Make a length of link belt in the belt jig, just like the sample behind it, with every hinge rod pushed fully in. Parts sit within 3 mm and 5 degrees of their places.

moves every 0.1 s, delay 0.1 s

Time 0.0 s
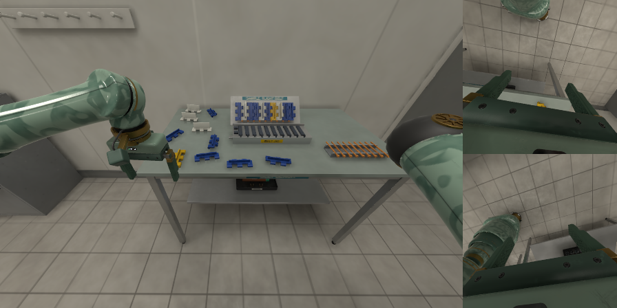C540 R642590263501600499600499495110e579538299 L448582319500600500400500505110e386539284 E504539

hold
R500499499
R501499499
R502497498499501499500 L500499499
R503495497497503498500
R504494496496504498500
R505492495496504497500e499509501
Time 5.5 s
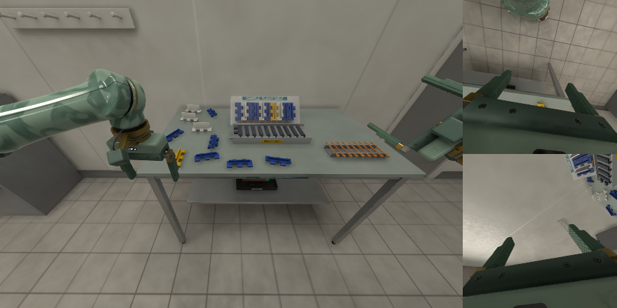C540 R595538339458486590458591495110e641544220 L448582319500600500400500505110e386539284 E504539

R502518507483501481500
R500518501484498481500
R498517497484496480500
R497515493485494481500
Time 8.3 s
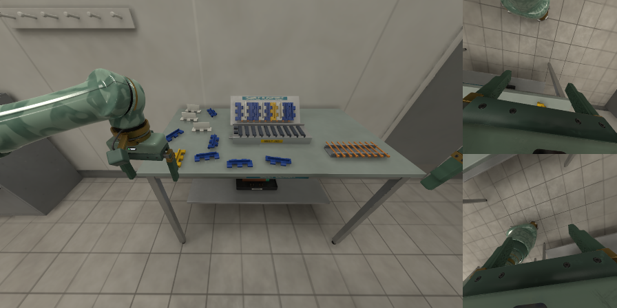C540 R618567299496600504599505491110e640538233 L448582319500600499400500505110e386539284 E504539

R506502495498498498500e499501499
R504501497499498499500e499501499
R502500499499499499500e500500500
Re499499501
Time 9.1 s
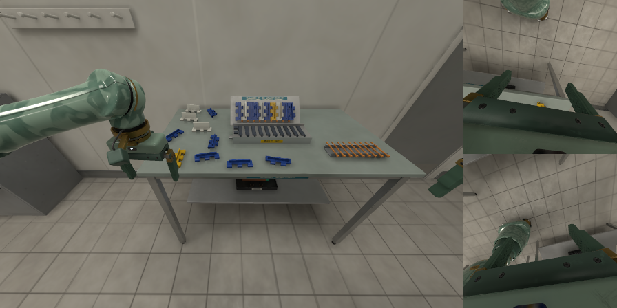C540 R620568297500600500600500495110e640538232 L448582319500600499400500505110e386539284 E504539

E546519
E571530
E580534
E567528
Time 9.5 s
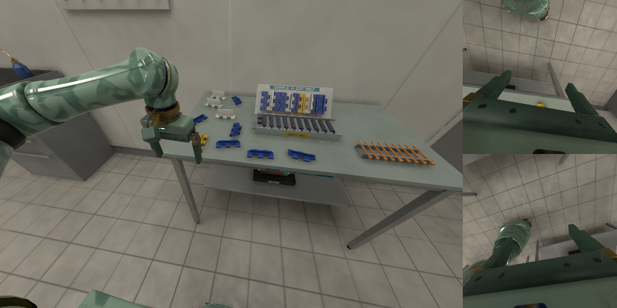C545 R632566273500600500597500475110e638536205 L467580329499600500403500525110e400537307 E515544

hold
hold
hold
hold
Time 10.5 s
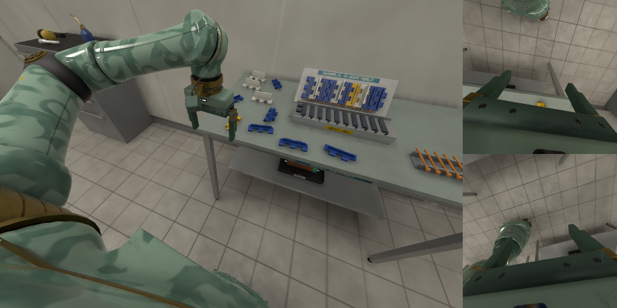C550 R638565248500600500591500458110e631534181 L487576334500600500409500542110e417535325 E526549

hold
R499500500
L499500500
hold
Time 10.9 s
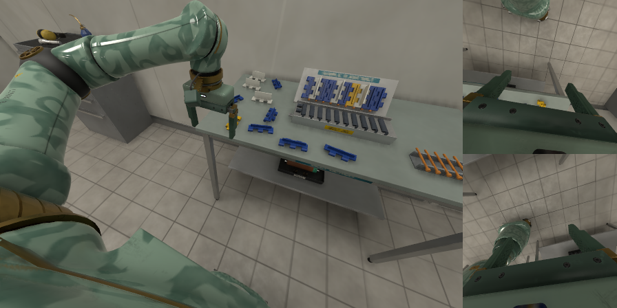C550 R638565248500600500591500458110e631534181 L487574334499600500409500542110e417533325 E526549

B502502497
B505506492
B507511486
B511516480
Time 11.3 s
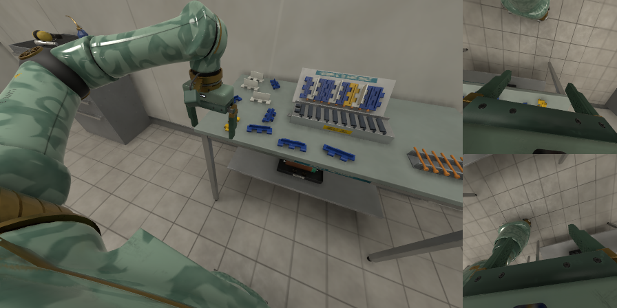C550 R638565249500600500591500458110e632534181 L486574334499600500409500542110e416533324 E526549

B514520474
B517523469
B520526464
B523530460
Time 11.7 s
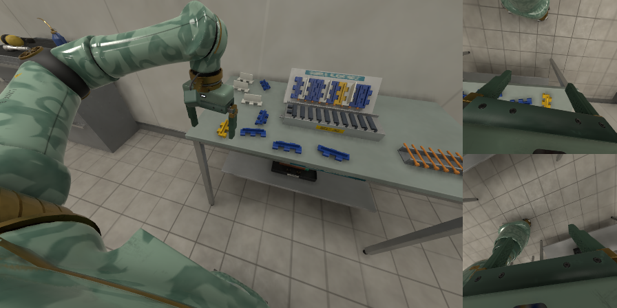C550 R638565249500600500591500458110e633534182 L486574334499600500409500542110e416533322 E526549

B525533456
B526534453
B528537450
B529538449
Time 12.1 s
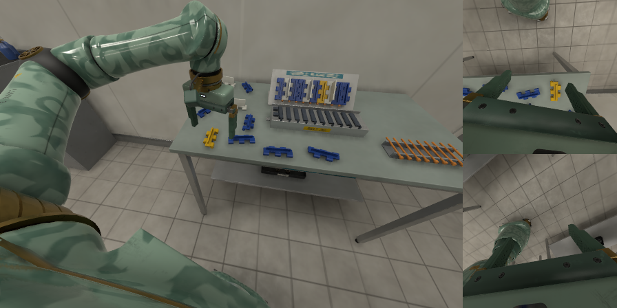C550 R638565248500600500591500458110e633534181 L486574334499600500409500542110e416533321 E526549

B530539447
B530539447
B530539447
B530538448
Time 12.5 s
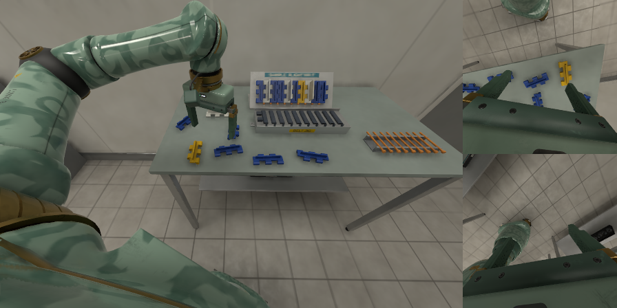C550 R638565248500600500591500458110e633534181 L486574334499600500409500542110e416533321 E526549

B529538449
B527536451
B526533455
B524531458
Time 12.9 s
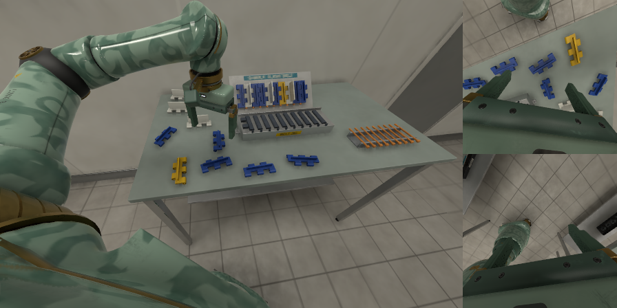C550 R638565248500600500591500458110e633534181 L487574334500600500409500542110e416533321 E526549

B521528463
B518525467
B515521472
B513517477
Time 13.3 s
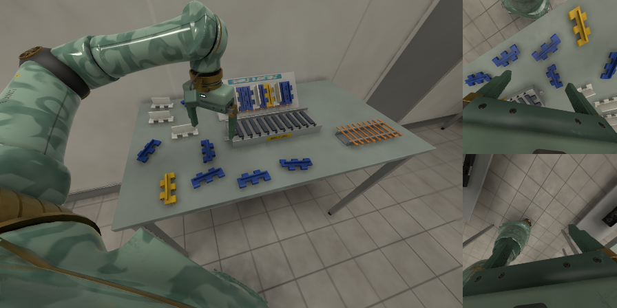C550 R638565248500600500591500458110e633534181 L486574334499600500409500542110e416533322 E526549

B509512484
B506509489
hold
hold
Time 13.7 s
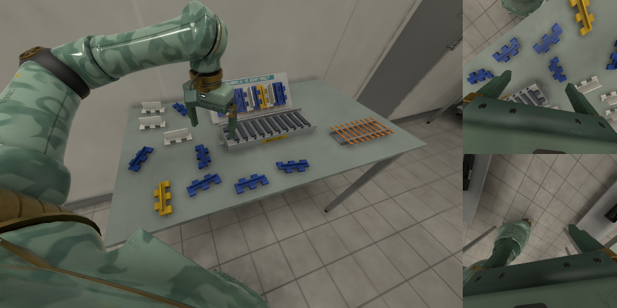C550 R638565248500600500591500458110e632534181 L486574334499600500409500542110e417533324 E526549

hold
hold
hold
hold
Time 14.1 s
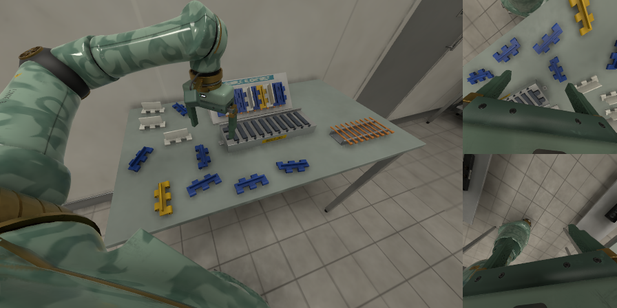C550 R638565248500600500591500458110e631534181 L486574334499600500409500542110e417533325 E526549

hold
L489502501500499500460
L477505503500498500460
L464509505500497500460
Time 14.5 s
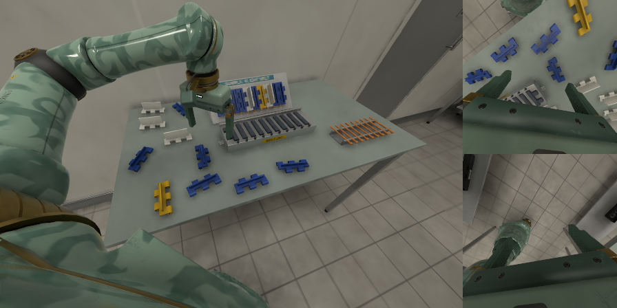C550 R638565248500600500591500458110e631534181 L483575335499600500409500541096e415533324 E526549

L454512506500496500460
L448514506500495500460
L446515506500495500487
L446516506500495500500
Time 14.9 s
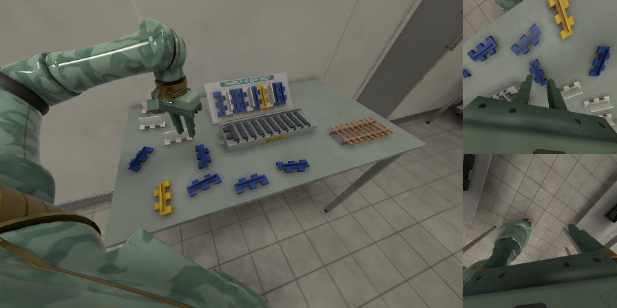C550 R638565248500600500591500458110e631534181 L463581337500600500406500535028e398537315 E526549

L446518505500494500500
L446519505500494501500
L446520505500495501500
L448521505500495500500
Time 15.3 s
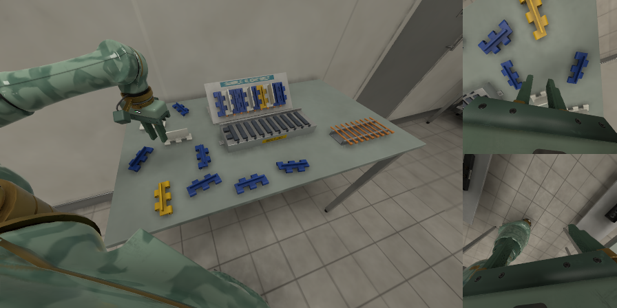C550 R638565248500600500591500458110e631534181 L439589339500600499404500528028e383540298 E526549

L448522504501495500500
L450522504501496500500
L453521503500496500500
L465518502500496501500
